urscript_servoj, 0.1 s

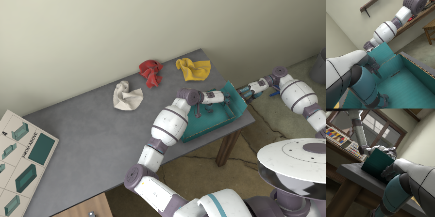R joints 63 37 -30 61 125 -92 -97, 708 -262 732, -7 68 -73, -7 73 68, 119, tips 21 -14 152, 30 129 154, 6 129 155. L joints 72 25 -52 93 82 -58 -44, 692 -106 775, 3 -30 -95, -7 95 -31, 70, tips 22 -18 153, 30 -109 155, 6 -109 154. Torso joints 404. Base. Camera 47 354 2007, 51 -12 -85, -29 -96 -4
servoj([1.1012, 0.6526, -0.5167, 1.0610, 2.1894, -1.6056, -1.7008]) # right
rq_move(0) # right
set_thumb([0.021, -0.014, 0.152]) # right
set_index([0.030, 0.129, 0.154]) # right
set_middle([0.006, 0.129, 0.155]) # right
servoj([1.2526, 0.4316, -0.9151, 1.6221, 1.4380, -1.0126, -0.7677]) # left
rq_move(105) # left
set_thumb([0.022, -0.018, 0.153]) # left
set_index([0.030, -0.109, 0.155]) # left
set_middle([0.006, -0.109, 0.154]) # left
set_torso([0.404])
set_base([0.000, 0.000, 0.0000])

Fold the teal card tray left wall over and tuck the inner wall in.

servoj([1.0989, 0.6534, -0.5148, 1.0750, 2.1899, -1.5989, -1.6899]) # right
set_thumb([0.022, -0.013, 0.152]) # right
set_index([0.030, 0.130, 0.154]) # right
set_middle([0.005, 0.132, 0.154]) # right
servoj([1.2378, 0.4309, -0.9110, 1.6095, 1.4495, -1.0006, -0.7959]) # left
rq_move(80) # left
set_thumb([0.022, -0.007, 0.153]) # left
set_base([0.000, 0.000, 0.0001])
